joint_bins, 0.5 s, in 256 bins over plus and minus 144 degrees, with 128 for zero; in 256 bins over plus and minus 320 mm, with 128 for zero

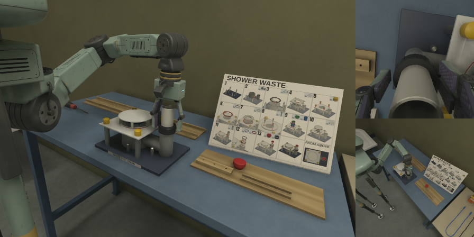R joints -22 111 71 120 62 95 69, 502 -261 977, 0 0 -100, -15 99 0, 68. Torso joints 619. Base. Camera -26 -599 1252, 81 46 -37, 52 -85 7

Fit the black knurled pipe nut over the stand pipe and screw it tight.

128 128 128 128 128 128 75 144 128 128 128 128
